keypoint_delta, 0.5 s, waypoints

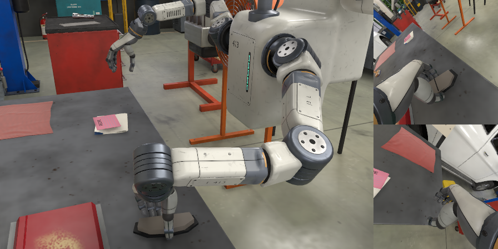R -248 358 1293, 1 100 0, -100 1 0, 50, tips 15 14 124, 21 79 125, 4 79 125, -13 80 122, -28 81 109. L -40 464 546, 7 100 2, 17 1 -99, 43, tips 15 -14 125, 21 -72 125, 4 -72 125, -12 -72 121, -28 -71 109. Camera 1359, 0 42 91, 100 0 0

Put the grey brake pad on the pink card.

R500500500504500500495500500t500500500i500500500m500500500r500500500l500500500 L500453501498501515504501484t503464490i499521494m500515496r500504499l500505500
